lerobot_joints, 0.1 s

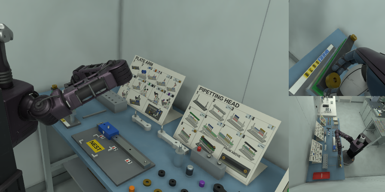R joints 128 47 -126 132 93 -34 20, 385 -52 146, 0 -1 -100, 46 89 0, 36, tips 13 15 104, 20 64 105, 5 64 105, -8 34 55, -18 32 50. Torso joints 620. Base. Camera -619 -765 800, 85 27 -45, 34 -94 7
{"j1.pos": 128.3, "j2.pos": 47.0, "j3.pos": -125.9, "j4.pos": 132.3, "j5.pos": 92.6, "j6.pos": -33.9, "j7.pos": 20.0, "grip.pos": 45, "thumb_x.pos": 12.7, "thumb_y.pos": 15.2, "thumb_z.pos": 104.5, "index_x.pos": 19.7, "index_y.pos": 63.9, "index_z.pos": 105.5, "middle_x.pos": 5.4, "middle_y.pos": 63.9, "middle_z.pos": 105.3, "ring_x.pos": -8.1, "ring_y.pos": 33.9, "ring_z.pos": 55.5, "little_x.pos": -18.3, "little_y.pos": 32.4, "little_z.pos": 50.4, "t1.pos": 620.4, "forward.pos": 0.0, "left.pos": 0.0, "turn_left.pos": 0.0}

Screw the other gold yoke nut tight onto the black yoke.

{"j1.pos": 116.0, "j2.pos": 49.4, "j3.pos": -113.1, "j4.pos": 123.5, "j5.pos": 115.8, "j6.pos": -43.8, "j7.pos": -22.6, "grip.pos": 45, "thumb_x.pos": 13.3, "thumb_y.pos": 15.8, "thumb_z.pos": 104.8, "index_x.pos": 19.6, "index_y.pos": 63.7, "index_z.pos": 105.4, "middle_x.pos": 5.4, "middle_y.pos": 63.9, "middle_z.pos": 105.3, "ring_x.pos": -8.1, "ring_y.pos": 33.6, "ring_z.pos": 54.7, "little_x.pos": -18.2, "little_y.pos": 32.4, "little_z.pos": 50.4, "t1.pos": 621.4, "forward.pos": 0.0, "left.pos": 0.1, "turn_left.pos": 0.0}
